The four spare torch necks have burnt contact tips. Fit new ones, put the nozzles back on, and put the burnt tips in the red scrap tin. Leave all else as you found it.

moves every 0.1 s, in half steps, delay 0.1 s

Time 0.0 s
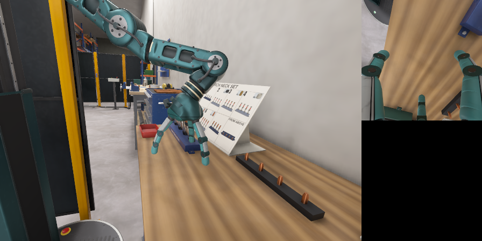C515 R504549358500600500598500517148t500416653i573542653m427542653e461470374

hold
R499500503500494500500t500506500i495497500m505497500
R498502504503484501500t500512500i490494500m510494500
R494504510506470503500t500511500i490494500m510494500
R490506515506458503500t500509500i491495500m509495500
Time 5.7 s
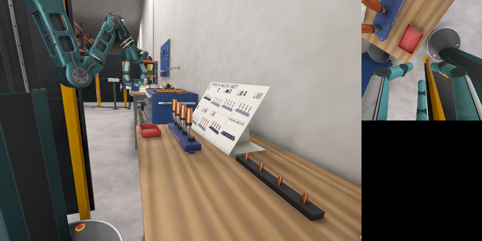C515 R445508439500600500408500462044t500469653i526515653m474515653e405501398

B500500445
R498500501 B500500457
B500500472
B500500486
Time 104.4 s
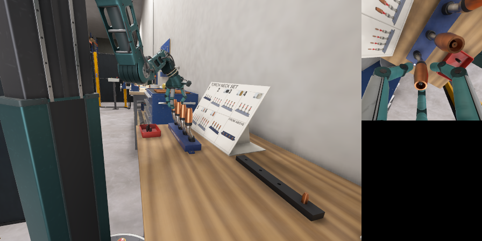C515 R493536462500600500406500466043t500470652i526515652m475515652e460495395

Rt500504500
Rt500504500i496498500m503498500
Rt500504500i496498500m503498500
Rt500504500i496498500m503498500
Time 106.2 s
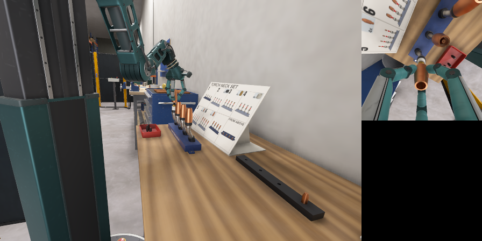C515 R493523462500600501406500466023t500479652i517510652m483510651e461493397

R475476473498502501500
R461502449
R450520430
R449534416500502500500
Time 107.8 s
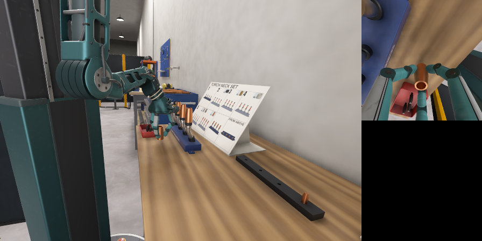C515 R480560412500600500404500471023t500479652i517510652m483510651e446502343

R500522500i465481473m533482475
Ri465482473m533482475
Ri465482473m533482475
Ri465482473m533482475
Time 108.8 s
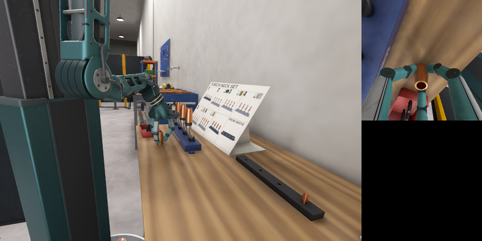C515 R480564412500600500404500471025t500478652i517510652m482510652e446502343

R500500500500496500500t500498500i501501499m499501499
R500496500t500495500i506503500m495503500
R500480500t500494500i507504500m494503500
R499458498t500496500i505503500
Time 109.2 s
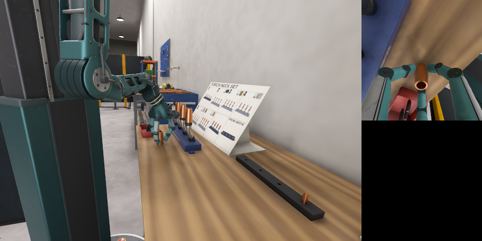C515 R480563412500600500405500468031t500475652i520512652m480512651e446502343

R500430500m497501500
R499410505m499501501
R495400519500498500500
R491402533
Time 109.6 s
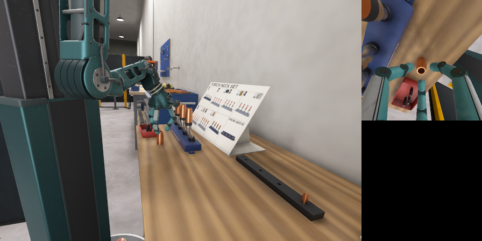C515 R480550412500600500405500468041t500471652i525515652m475514652e446502343

R492412553
R493424571
R499436586
R506448594
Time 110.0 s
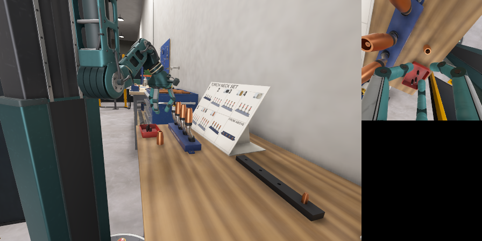C515 R479531422500600500406500467042t500471652i525515652m475515652e450504359

R517458597
R524464597
R533472596500498500500
R540482592
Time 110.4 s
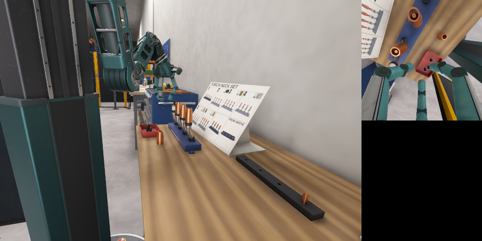C515 R482522442500600500406500467042t500471652i525515652m475515652e455500382

R544494583
R545506569
R532518544
R519526521
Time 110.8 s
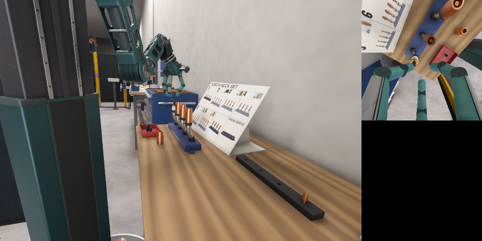C515 R491520460500600499406499466042t500471652i525515652m475515652e460493398

R506520506
hold
hold
hold
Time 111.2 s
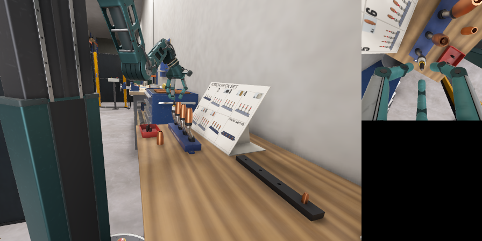C515 R493524463500600499406500466042t500471652i525515652m475515652e461492399

R500514500t500501501i498499501m502499500
R502528499t500504501i497498501m504497500
R501534497i496498500
R499530498t500506500i495497500m504497500
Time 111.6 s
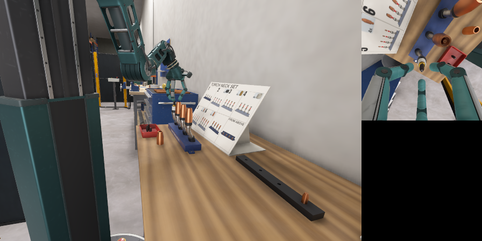C515 R493526463500600500406500466039t500472653i524514653m476514653e461493398

R500518500t500506500i495497500m504497500
Rt500506500i495497500m504497500
R500500500t500506500i495497500m504497500
Rt500506500i495497500m505497500
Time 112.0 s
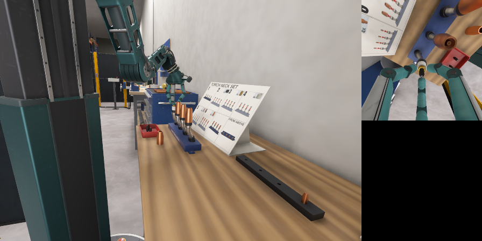C515 R493531463500600500406500466026t500479653i519511653m481511653e461494396

Rt500506500i495497500m505497500
Rt500506500i495497500m505497500
Rt500506500i495497500m505497500
Rt500506500i495497500m505497500
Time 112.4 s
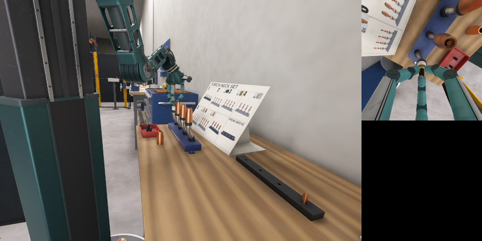C515 R493531463500600500406500466013t500486653i513508653m487508653e460494396

Rt500502499i498499499m501499499
Rt500506496i492496495m507496495
Rt500511493i486492491m513492491
R500498500t500514492i483490489m517490489
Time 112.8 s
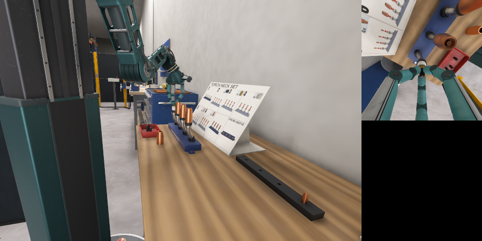C515 R493531463500600500406500466008t500489653i511506653m488507653e461494396

R500490500
R500480500
R500466500
R499456498
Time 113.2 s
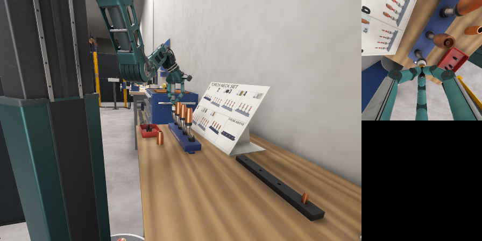C515 R493529463500600500406500466006t500490652i510506652m489506652e461493397

R491462493
R481480483
R464510470500498500500
R449536460
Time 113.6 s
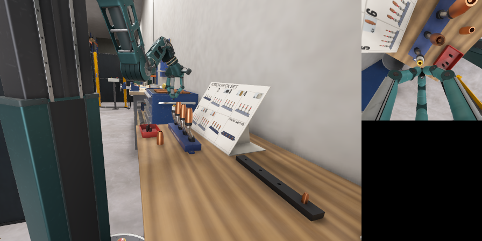C515 R491522461500600500406500466006t500490652i510506652m489506652e460493398

R437558456500498500500
R432568454500498500500
R432574454
R433574456498498501500
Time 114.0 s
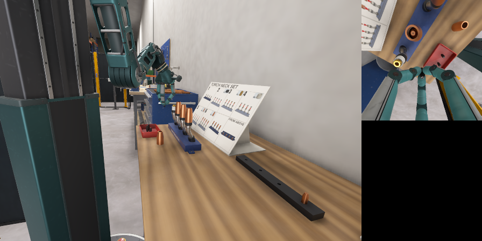C515 R481530454500600500406500465006t500490652i510506652m489506652e454499385

R434572455498496501500
R438568458
R452554466501498502500
R468536477
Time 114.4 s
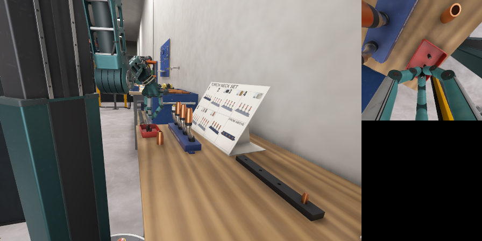C515 R467546444500600500407500463006t500490652i510506652m489506652e450502372

R486518488
hold
R500500500
hold
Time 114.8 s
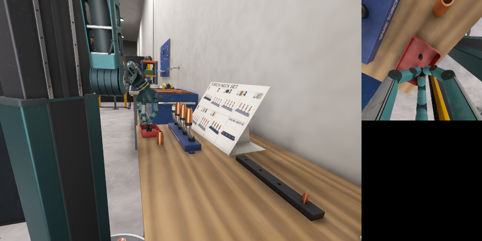C515 R461552440500600500407500462006t500490652i510506652m489506652e449503368

R500502500
R500520500
R498538501
R500546500
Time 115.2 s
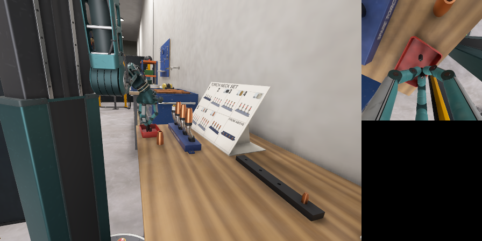C515 R461555440500600500407500462006t500490652i510506652m489506652e449503368

R500542500
R500526500
hold
hold
